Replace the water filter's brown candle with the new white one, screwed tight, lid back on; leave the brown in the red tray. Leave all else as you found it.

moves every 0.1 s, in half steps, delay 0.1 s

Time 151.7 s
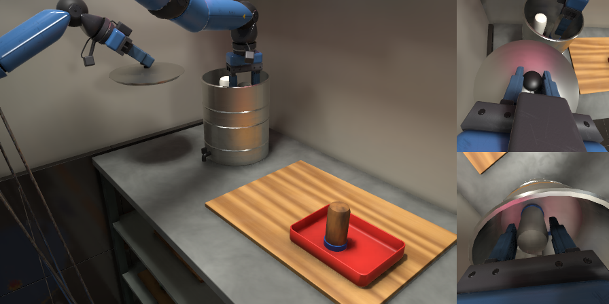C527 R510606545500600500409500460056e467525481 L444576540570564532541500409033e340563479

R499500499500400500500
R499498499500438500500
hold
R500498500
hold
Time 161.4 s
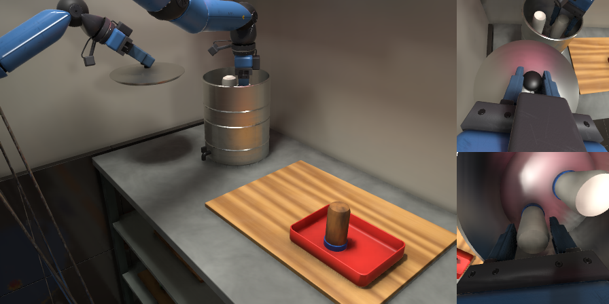C527 R510606545501600500504500600057e467526480 L444576540570564532541501409033e340563479

hold
hold
hold
hold
R500500500
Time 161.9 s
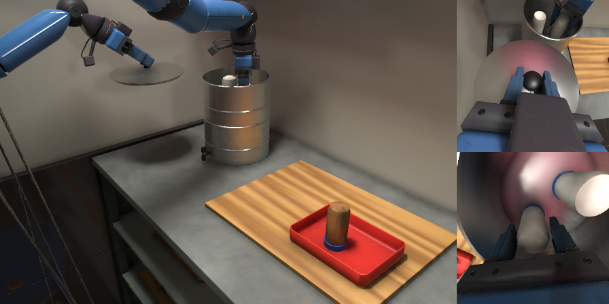C527 R509606545501600500505500600057e467526480 L444576540570564532541500409033e340563479

hold
hold
R500500500
hold
R500498500
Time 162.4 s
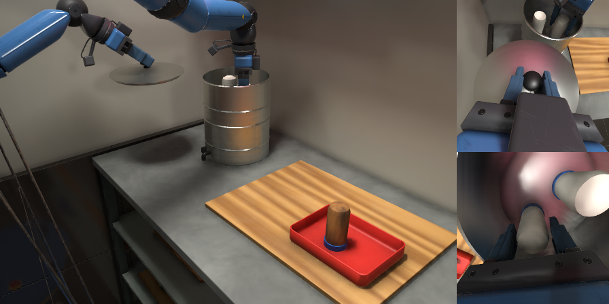C527 R510606545501600500504500600057e467525481 L444576540570564532541500409033e340563479

R500488497
R500476497
R499464499
R500454500
R500448500
